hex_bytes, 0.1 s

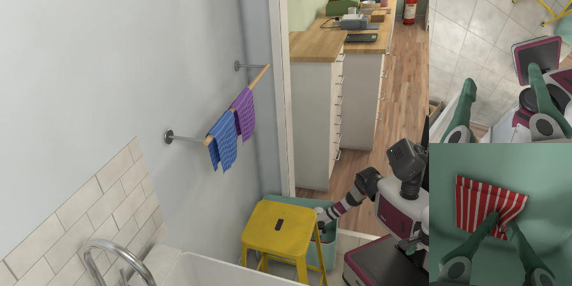R 367 1762 1498, -3 99 -12, 42 12 90, 11. L 527 1054 762, -1 100 0, -34 -1 94, 100. Camera 1799, -8 54 84, 99 15 0

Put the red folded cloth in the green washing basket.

7FF802800800800801FFF801801800800800801000
